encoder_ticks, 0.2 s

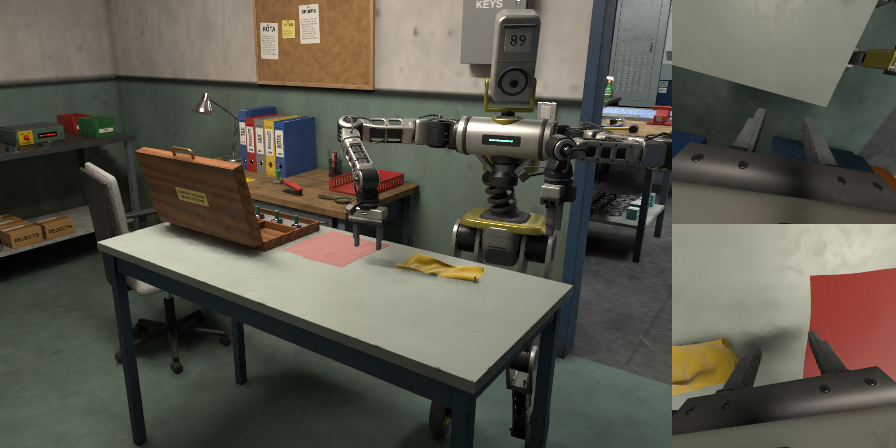R joints 99 68 -120 111 85 -69 42, 387 -325 62, 0 0 -100, 2 -100 0, 64. L joints 94 53 -87 110 94 -95 -40, 417 218 202, 1 1 -100, -99 13 0, 49. Torso joints 463. Base. Camera 1953 414 680, -84 -45 -30, -47 88 -1
3178,2823,679,3311,3016,1268,2527,64,3122,2648,1057,3300,3119,962,1592,49,463,0,0,2048

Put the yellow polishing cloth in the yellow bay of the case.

3174,2795,690,3345,3008,1261,2588,64,3122,2648,1057,3300,3119,962,1592,49,463,0,0,2048
